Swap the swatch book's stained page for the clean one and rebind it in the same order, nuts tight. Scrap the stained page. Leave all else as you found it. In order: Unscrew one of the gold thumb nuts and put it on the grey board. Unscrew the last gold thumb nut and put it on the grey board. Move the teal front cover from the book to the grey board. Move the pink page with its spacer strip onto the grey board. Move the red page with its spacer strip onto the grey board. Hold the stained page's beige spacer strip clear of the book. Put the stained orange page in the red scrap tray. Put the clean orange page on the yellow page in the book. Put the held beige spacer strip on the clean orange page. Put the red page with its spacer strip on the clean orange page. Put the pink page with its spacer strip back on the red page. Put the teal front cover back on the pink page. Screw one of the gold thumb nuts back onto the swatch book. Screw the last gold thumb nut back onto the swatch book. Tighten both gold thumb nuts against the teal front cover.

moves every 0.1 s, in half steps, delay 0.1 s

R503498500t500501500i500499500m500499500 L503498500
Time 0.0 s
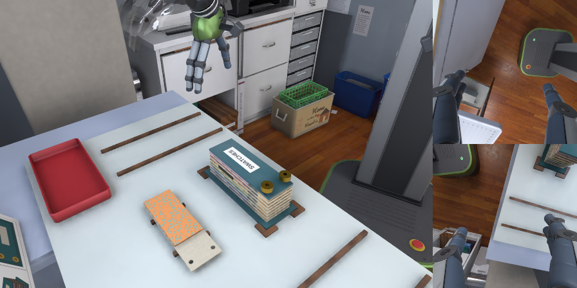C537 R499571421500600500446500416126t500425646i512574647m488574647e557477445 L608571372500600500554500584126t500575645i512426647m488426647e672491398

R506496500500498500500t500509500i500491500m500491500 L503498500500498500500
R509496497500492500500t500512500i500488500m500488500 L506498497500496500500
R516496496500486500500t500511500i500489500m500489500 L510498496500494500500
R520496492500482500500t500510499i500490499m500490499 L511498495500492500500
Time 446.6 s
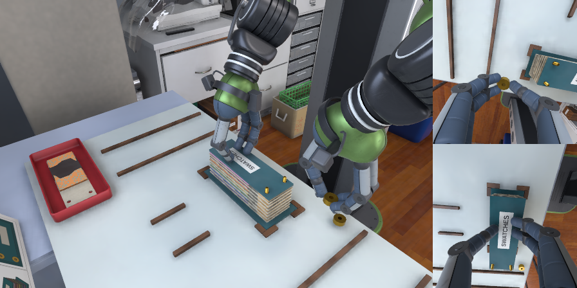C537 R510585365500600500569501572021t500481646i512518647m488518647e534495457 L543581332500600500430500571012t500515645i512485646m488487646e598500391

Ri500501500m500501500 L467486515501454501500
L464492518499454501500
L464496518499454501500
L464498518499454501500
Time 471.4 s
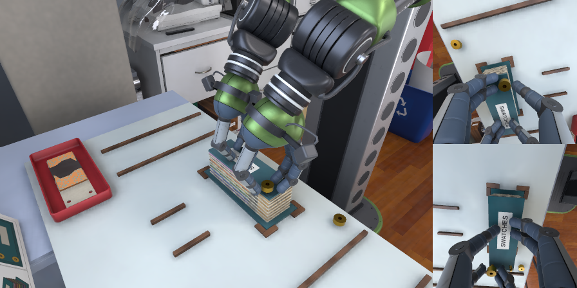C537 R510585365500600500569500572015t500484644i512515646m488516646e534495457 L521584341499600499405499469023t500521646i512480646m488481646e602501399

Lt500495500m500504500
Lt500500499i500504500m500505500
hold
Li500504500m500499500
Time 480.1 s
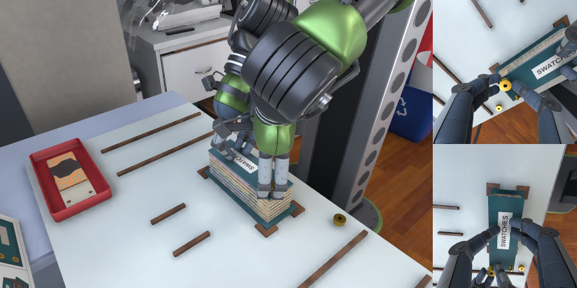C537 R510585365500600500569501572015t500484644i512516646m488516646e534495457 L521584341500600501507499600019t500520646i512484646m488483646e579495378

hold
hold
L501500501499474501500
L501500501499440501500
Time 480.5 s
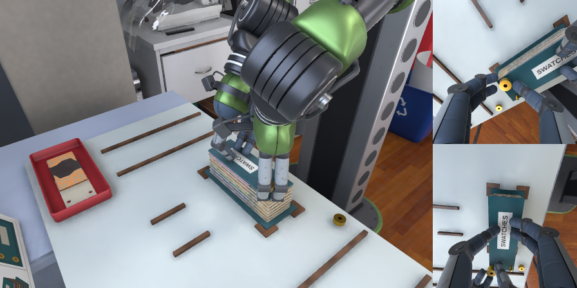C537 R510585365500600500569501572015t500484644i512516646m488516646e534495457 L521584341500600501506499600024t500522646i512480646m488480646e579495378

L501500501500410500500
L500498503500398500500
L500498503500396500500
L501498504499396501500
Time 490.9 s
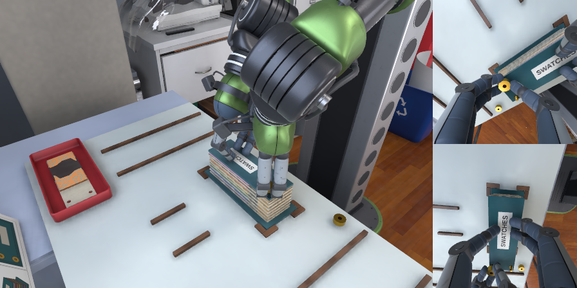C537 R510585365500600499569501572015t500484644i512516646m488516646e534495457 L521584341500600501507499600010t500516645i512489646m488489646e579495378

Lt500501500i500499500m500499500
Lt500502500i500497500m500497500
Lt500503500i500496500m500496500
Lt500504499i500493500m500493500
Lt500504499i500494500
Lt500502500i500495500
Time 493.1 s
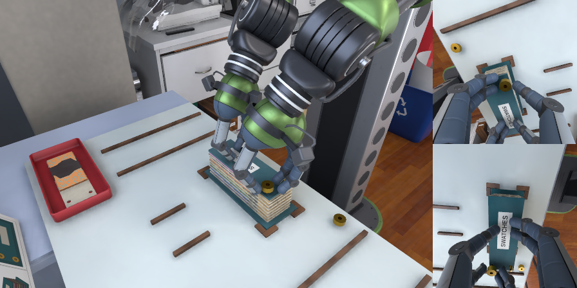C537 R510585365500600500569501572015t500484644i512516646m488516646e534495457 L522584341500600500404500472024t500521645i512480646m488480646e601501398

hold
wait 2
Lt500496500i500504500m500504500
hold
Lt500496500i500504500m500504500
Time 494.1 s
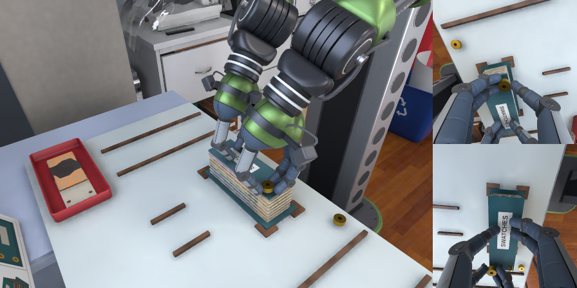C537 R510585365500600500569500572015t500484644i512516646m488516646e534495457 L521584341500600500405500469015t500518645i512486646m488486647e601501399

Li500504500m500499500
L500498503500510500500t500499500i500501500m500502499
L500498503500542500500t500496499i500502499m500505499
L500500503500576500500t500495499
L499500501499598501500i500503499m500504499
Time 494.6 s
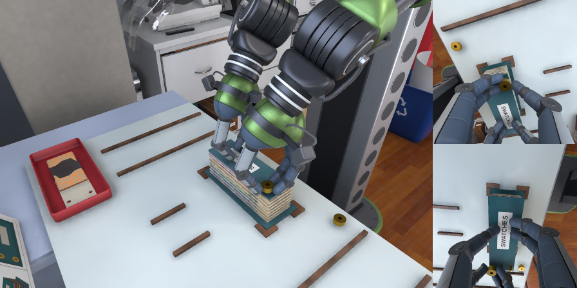C537 R510585365500600500569501572015t500484644i512516646m488516646e534495457 L522584341500600500403500477014t500519645i512488647m488487646e601501398

L500498500500604503500t500495498
L500498500501606501500t500495498i500504498m500503499
L500498500501606501500t500494498i500505498m500504499
L500498500500606500500t500493498i500505498
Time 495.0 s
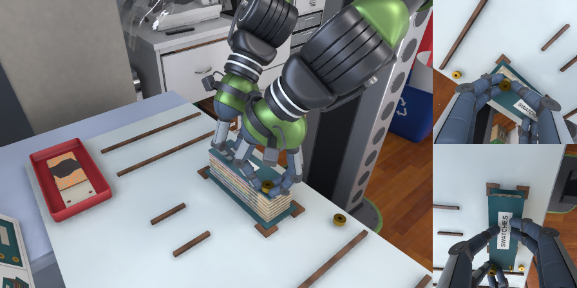C537 R510585365500600499569501572015t500484644i512516646m488516646e534495457 L521584341500600500407500537011t500517645i512489646m488489646e596500393

L500498500500606500500t500492497i500506498m500505498
L500498500501606499500m500506498
L500498500501606499500
L500496500501606499500
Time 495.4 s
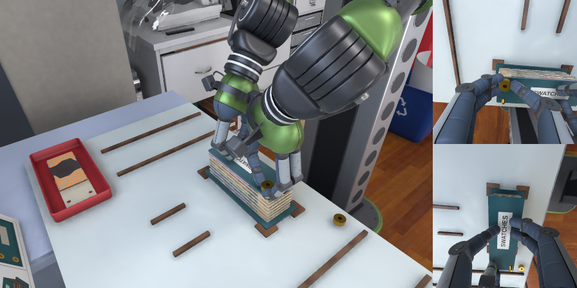C537 R510585365500600500569501572015t500484644i512516646m488516646e534495457 L521585341499600500449500586010t500517645i512489646m488489646e588498384

L501496501500596497500
L501496501500562497500
hold
L501498501500508500500t500495498i500504498m500504498
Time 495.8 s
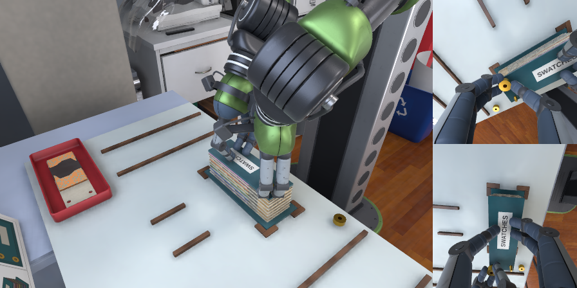C537 R510585365500600500569500572015t500484644i512516646m488516646e534495457 L521584341499600501503499600010t500517645i512489646m488490646e580496378

Lm500503499
hold
Li500504499
hold
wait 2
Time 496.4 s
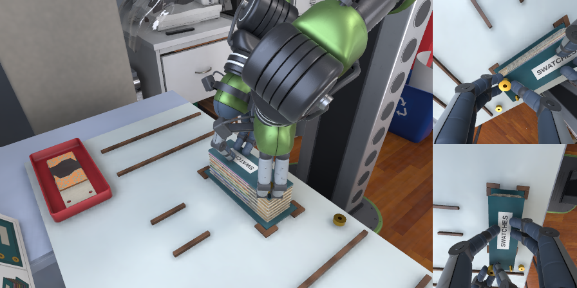C537 R510585365500600500569501572015t500484644i512516646m488516646e534495457 L521584341499600501507499600012t500518645i512489647m488489646e579495378

hold
Lt500497499i500503499m500502499
Lt500499500i500501500m500501500
Lt500501500i500499500m500499500
L501498501t500502500i500497500m500497500
Lt500503500i500496500m500496500
Lt500504500i500496500m500496500
Lt500502500i500496500m500496500
L500498500t500500501i500495500m500495500
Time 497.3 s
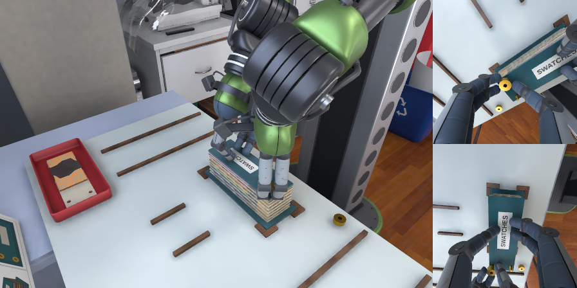C537 R510585365500600500569501572015t500484644i512516646m488516646e534495457 L521584341499600501507499600019t500521645i512485647m488485646e579495378

L500498500500490500500t500499500
L500498500499456499500m500497500
L501500501499424499500
L500498503500402500500i500499500
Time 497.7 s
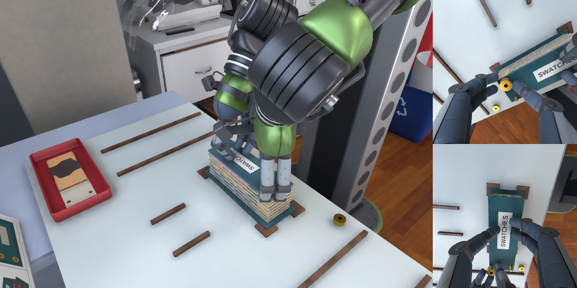C537 R510585365500600500569500572015t500484644i512516646m488516646e534495457 L521584341500600500492500600023t500521645i512481647m488481646e580496378

L503498503500396500500
L500498503500394503500
L500500503499396501500
L500498503499396501500
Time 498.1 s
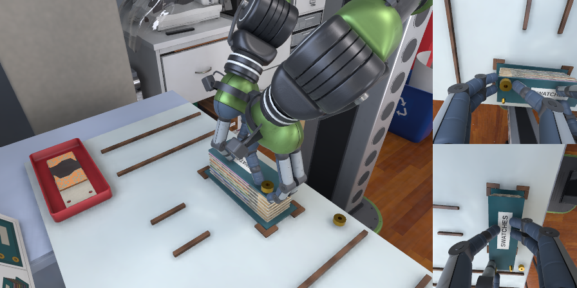C537 R510585365500600500569501572015t500484644i512516646m488516646e534495457 L521584341500600500434500575023t500521645i512480647m488480646e588499385

L501498501499396501500
L503498503499394501500
L503500503499394501500
L501500504499394501500
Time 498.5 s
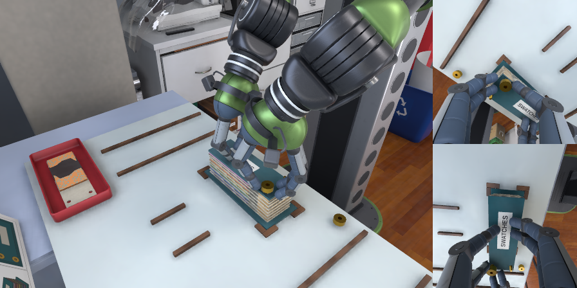C537 R510585365500600500569501572015t500484644i512516646m488516646e534495457 L522584341500600500402500520023t500521645i512480647m488480646e596501393

L500500503499406501500
L497498503499440501500
L497498503499472501500
hold
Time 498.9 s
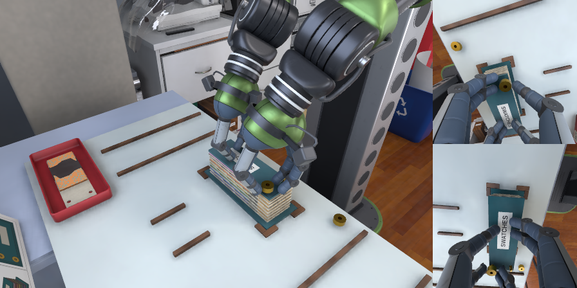C537 R510585365500600499569501572015t500484644i512516646m488516646e534495457 L522584341500600500404500470023t500521645i512480647m488480646e601501398

hold
hold
Lt500496500i500505500m500505500
hold
Lt500496500i500505500m500505500
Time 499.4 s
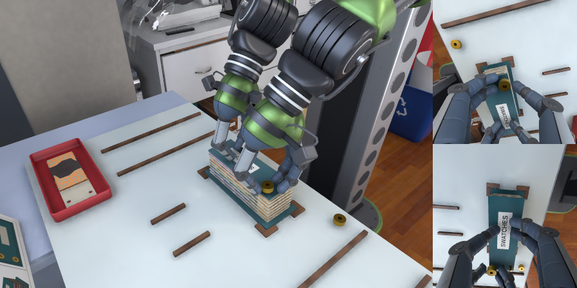C537 R510585365500600500569500572015t500484644i512516646m488516646e534495457 L521584341500600500405500469022t500520645i512481647m488481646e601501399

Lt500501500i500505500m500505500
Li500505500m500505500
Li500505500m500501500
Li500505500m500499500
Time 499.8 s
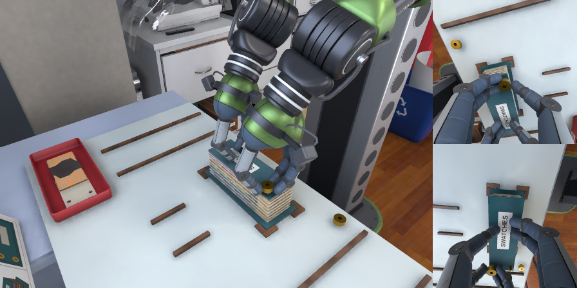C537 R510585365500600500569501572015t500484644i512516646m488516646e534495457 L521584341500600500405500469015t500519645i512487647m488487647e601501399

Lt500498499i500502499m500503499
L501500501500510500500t500494498i500504498m500506498
L501500501500542500500t500495499i500503498m500505499
L501498501500576500500m500504499
L499498501500598500500t500495499i500503499
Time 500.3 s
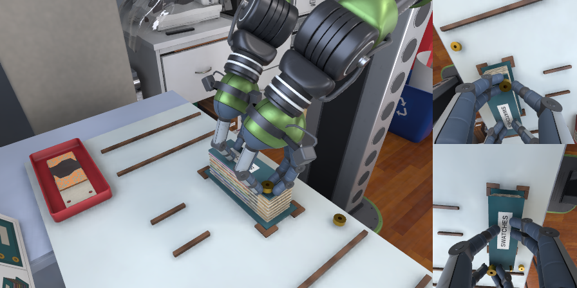C537 R510585365500600500569501572015t500484644i512516646m488516646e534495457 L522584341500600500403500477013t500519645i512489646m488488646e601501398

L499498501500606500500t500493498i500503499m500504499
L500498500501606501500t500493497i500504498m500504498
L501498501501606501500t500492497i500505498m500505498
L501498501501606501500i500506498
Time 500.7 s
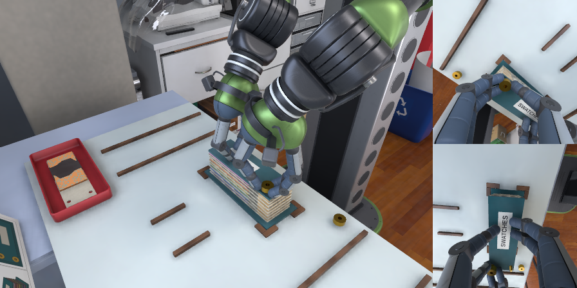C537 R510585365500600500569501572015t500484644i512516646m488516646e534495457 L521584341500600499407500538011t500517645i512490646m488489646e596500393

L501498501500606500500i500505498
L500498500501606499500t500493498i500504499
L500498500501606499500t500492497i500505498
L501498501501606499500m500505498
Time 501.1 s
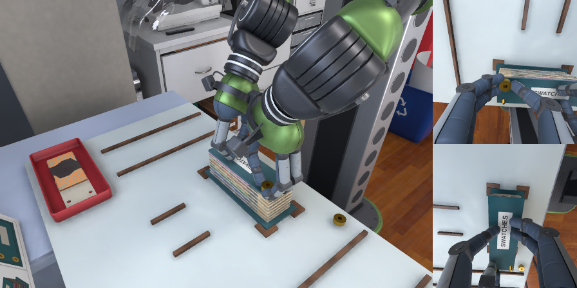C537 R510585365500600500569500572015t500484644i512516646m488516646e534495457 L521585341499600500449500586010t500517645i512490646m488490646e588498384

L501498501501594499500
L501498501500562497500
Lt500493498i500504499m500504499
hold
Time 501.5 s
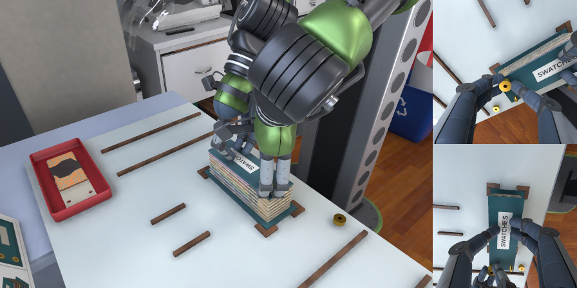C537 R510585365500600500569500572015t500484644i512516646m488516646e534495457 L521585341499600501503499600010t500517645i512490646m488490646e580495378

Lt500495498i500502499m500503499
L503498500500500500500t500494498i500504499m500504498
Lt500493497i500504498m500505498
Lt500492497i500505498
L501498501t500495498i500503499m500503499
Lt500499500i500501500m500501500
Lt500501500i500499500m500499500
Lt500502500i500497500m500497500
Lt500503500i500496500m500496500
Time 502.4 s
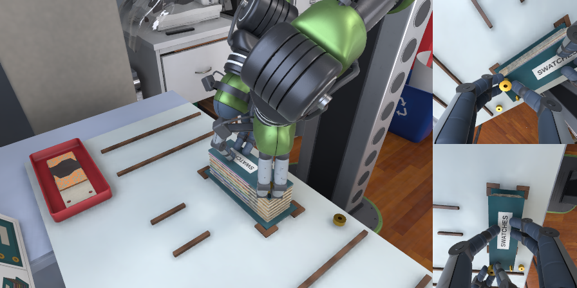C537 R510585365500600500569500572015t500484644i512516646m488516646e534495457 L521584341500600500507500600012t500519645i512490646m488489646e579495378

Lt500503500i500496500m500496500
Li500497500
Lt500500501i500494500m500495500
L501498501500490500500t500499500m500495500
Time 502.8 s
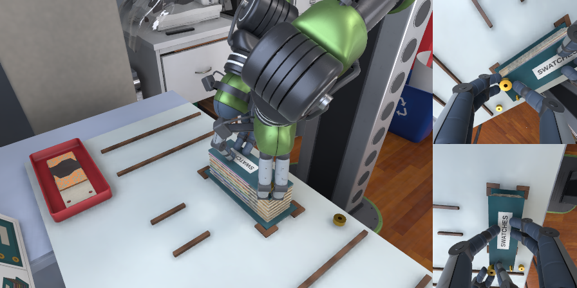C537 R510585365500600500569501572015t500484644i512516646m488516646e534495457 L521584341500600501507499600019t500522645i512486646m488485646e579495378

L501498501500458500500t500499500
L501500501500424500500
L500498500500402500500
L501498501499396501500i500499500
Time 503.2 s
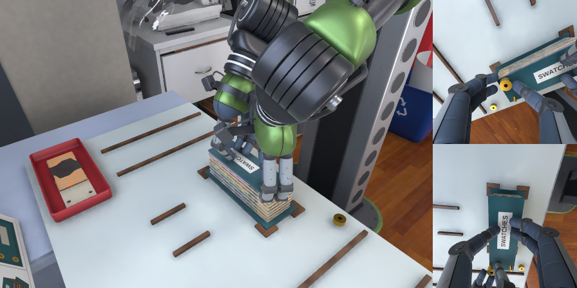C537 R510585365500600500569500572015t500484644i512516646m488516646e534495457 L521584341500600500485500599023t500521645i512481646m488481646e582496379

L500498503499394501500
L500500503499394501500
L500498503499394501500
L501498501499396501500
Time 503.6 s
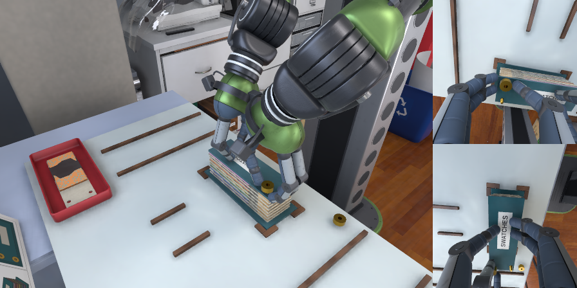C537 R510585365500600500569501572015t500484644i512516646m488516646e534495457 L521584341500600500428500570024t500521645i512480646m488480646e591499387

L503498503499396501500
L500500503499396501500
L500500503499394501500
L500498503499406501500
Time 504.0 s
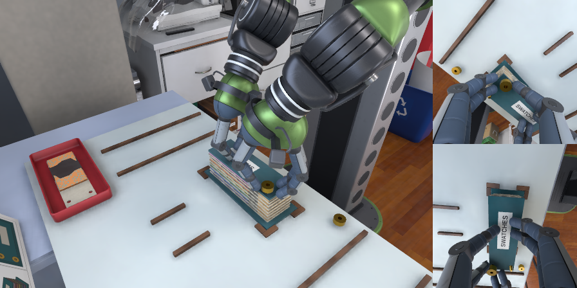C537 R510585365500600500569501572015t500484644i512516646m488516646e534495457 L522584341501600500401500512024t500521645i512480646m488480646e598501395

L499498504499438501500
L499498504
L499498501499492501500
hold
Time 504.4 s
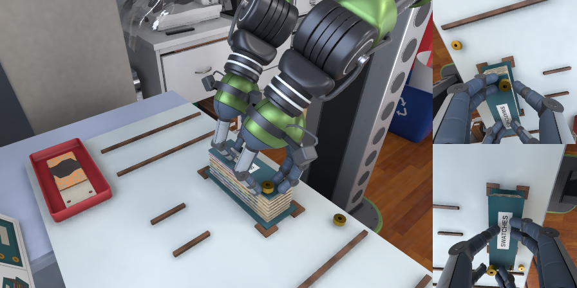C537 R510585365500600499569501572015t500484644i512516646m488516646e534495457 L522584341500600500405500469024t500521645i512480646m488480646e601501399

hold
L501500501t500496500i500504500m500505500
hold
Lt500496500i500504500
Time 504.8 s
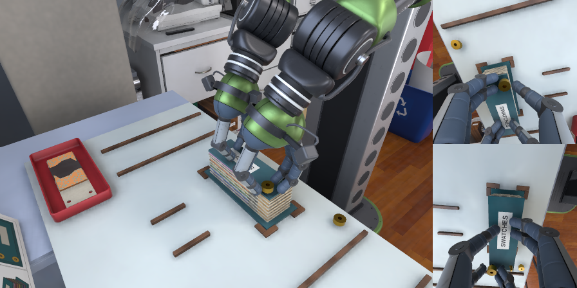C537 R510585365500600500569500572015t500484644i512516646m488516646e534495457 L521584341499600500405499469020t500519645i512481646m488482646e602501399

Lt500496500i500504500m500505500
Lt500501500i500504500m500505500
Li500504500m500501500
Li500505500m500499500
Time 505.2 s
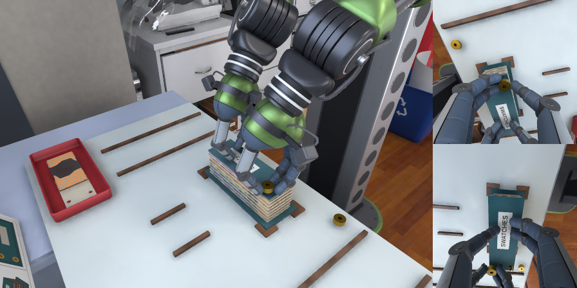C537 R510585365500600500569500572015t500484644i512516646m488516646e534495457 L522584341500600500405499469015t500518646i512486646m488486647e602501399

hold
Li500505500
Lt500495498i500504498m500505498
Lt500489496i500508497m500510497
Lt500488495i500508496m500510496
Lt500488495i500509496m500510496
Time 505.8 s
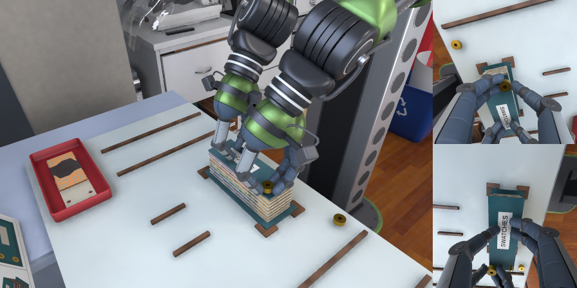C537 R510585365500600500569500572015t500484644i512516646m488516646e534495457 L522584341500600500405499469011t500517645i512491646m488487646e602501399

Lt500486494i500510495m500513495
Lt500484493i500510495m500514494
Lt500483492i500511495m500516493
Lt500480491i500512494m500518492
Lt500478490i500514494m500520491
Lt500478489m500521490
Li500512494
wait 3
L501496504500514500500
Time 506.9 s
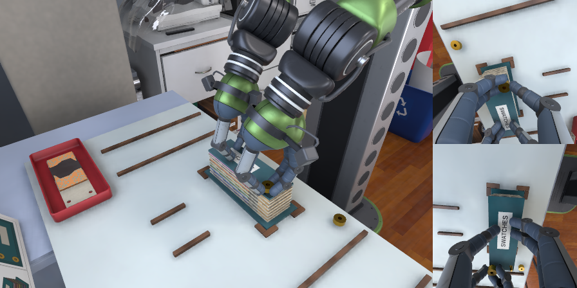C537 R510585365500600500569500572015t500484644i512516646m488516646e534495457 L522585340500600500405500469007t500515644i512495644m488487646e601501399

L500496506500528500500
L500496506500538500500i500510495m500522490
L500498506500540500500
L501498504500540500500
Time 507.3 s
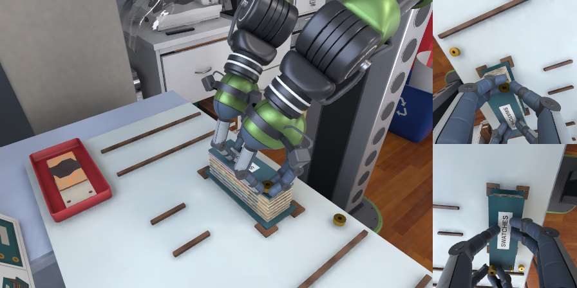C537 R510585365500600500569500572015t500484644i512516646m488516646e534495457 L521585340500600500401500484007t500515644i512495644m488487646e601501398

L501496504500540500500
L501496504501540501500
L501498504501540501500
L501498504501540501500
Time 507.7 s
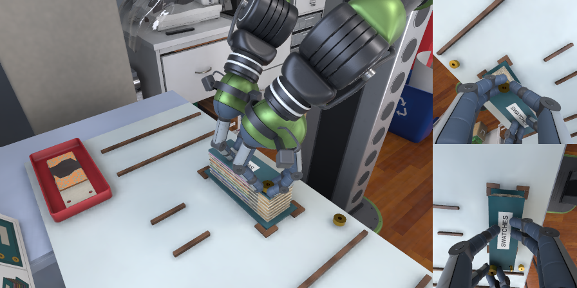C537 R510585365500600500569500572015t500484644i512516646m488516646e534495457 L521584341500600500400500509007t500515644i512495644m488487646e599501396

L501496504500540500500
L503496506500540500500
L504498504500540500500
L503498503500540500500i500509496m500522489
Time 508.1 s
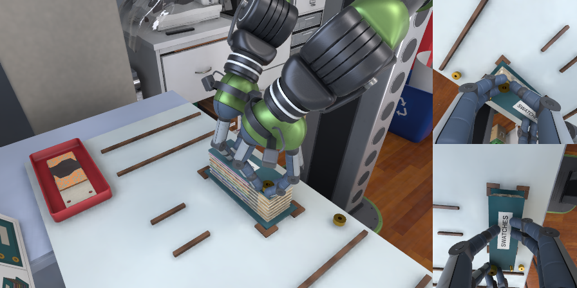C537 R510585365500600500569500572015t500484644i512516646m488516646e534495457 L521584341500600500405500532007t500515644i512495644m488487646e596501394

L503498503500540500500
L503498503500540500500
L503498503500540500500
L503498503501542499500
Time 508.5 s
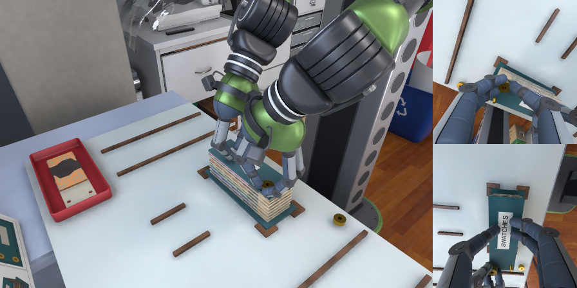C537 R510585365500600500569500572015t500484644i512516646m488516646e534495457 L521585341499600499416500554007t500515644i512495644m488487646e594500391

L504498501501542499500
L504498501501540499500
L504498501500540500500
L506498503500540500500
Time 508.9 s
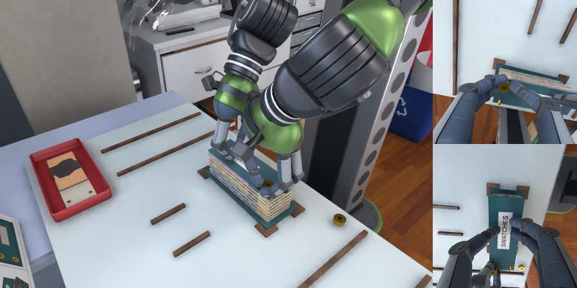C537 R510585365500600500569500572015t500484644i512516646m488516646e534495457 L521585341500600500432500573007t500515644i512495644m488487646e590499387

L506496503500540500500
L504496501501540499500i500507497m500523489
L506498500501540499500
L506498500501540499500
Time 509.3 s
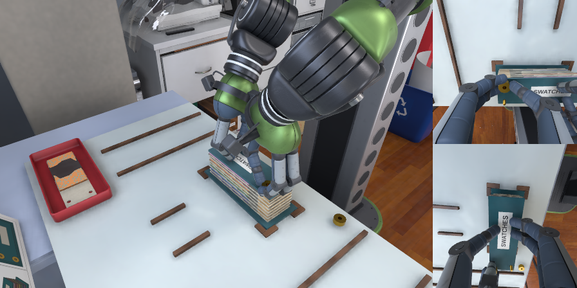C537 R510585365500600499569500572015t500484644i512516646m488516646e534495457 L521584341500600500451500587007t500515644i512495644m488487646e587498384

L506496500500540500500
L506496500500540500500
L506496500500540500500
L506498500501540499500
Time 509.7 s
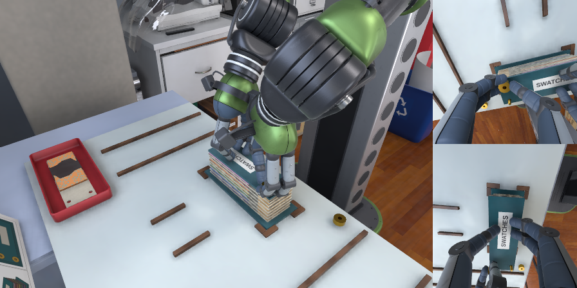C537 R510585365500600499569500572015t500484644i512516646m488516646e534495457 L521584341499600500474500596007t500515644i512495645m488487646e584497381

L506498500501540499500
L506498500501540499500
L507496499500538500500
L507496499500528500500
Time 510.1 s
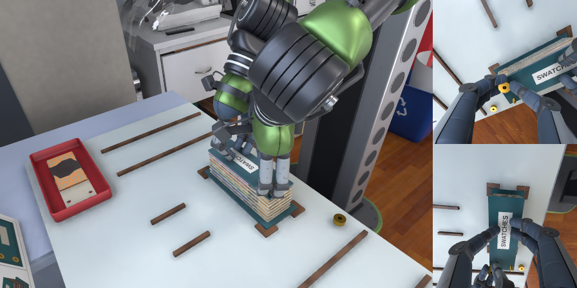C537 R510585365500600499569500572015t500484644i512516646m488516646e534495457 L521585341499600501498499600007t500515644i512495645m488487646e580496379

hold
Lm500523488
hold
hold
hold
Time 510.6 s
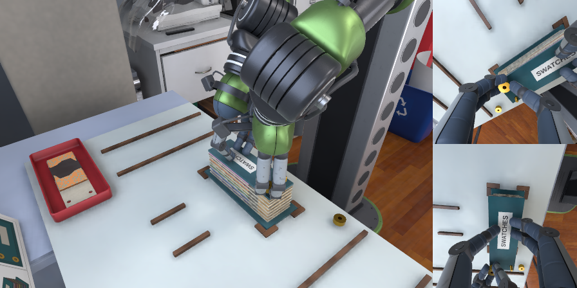C537 R510585365500600499569500572015t500484644i512516646m488516646e534495457 L521585341499600501507499600007t500515644i512495645m488487646e579495378

L501498501500500500500
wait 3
L501498501
Lt500479490i500506497m500524487
hold
hold
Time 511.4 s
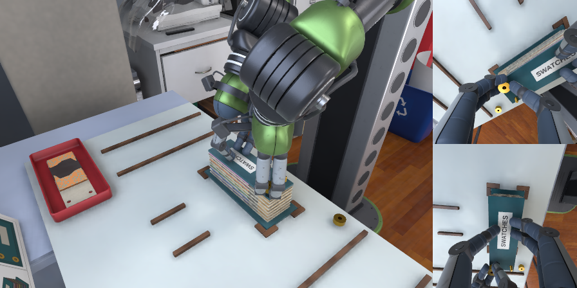C537 R510585365500600500569500572015t500484644i512516646m488516646e534495457 L521585342499600501507499600008t500516644i512494645m488486646e579495378

L501498501t500483492i500505498m500520490
Lt500493497i500502499m500508497
Lt500501500i500499500m500499500
Lt500502500i500498500m500498500
Lt500503500i500497500m500497500
Lt500503500i500496500m500497500
hold
Lt500499500i500497500
L501498501500496500500t500497500
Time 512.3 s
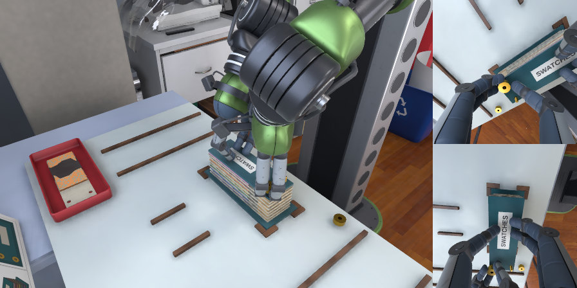C537 R510585365500600500569500572015t500484644i512516646m488516646e534495457 L521585342499600501507499600016t500520644i512491645m488482646e579495378

L503498500499468499500
L506498497499432499500
L506498497500406500500
L503498500500396500500
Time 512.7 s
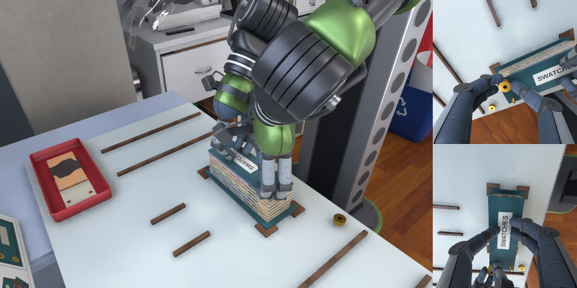C537 R510585365500600500569500572015t500484644i512516646m488516646e534495457 L521585341500600500482500598015t500518644i512489645m488482646e581496379

L501498501500396500500t500498499
L501498501499396501500
L501498501499394501500i500501500
L501498501499394501500t500497499
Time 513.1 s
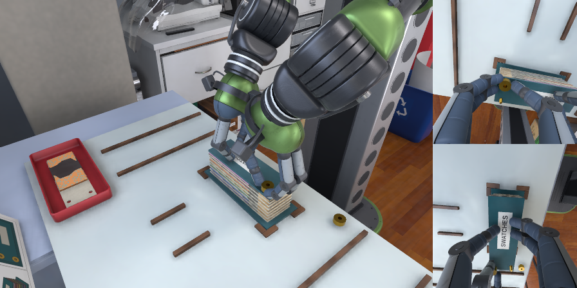C537 R510585365500600500569501572015t500484644i512516646m488516646e534495457 L521584341500600500426500568016t500518644i512489645m488482646e590499386

L500498500499394501500
L501498501499396501500
L501498501499396501500i500501500
L501498501499400501500t500496499i500502500
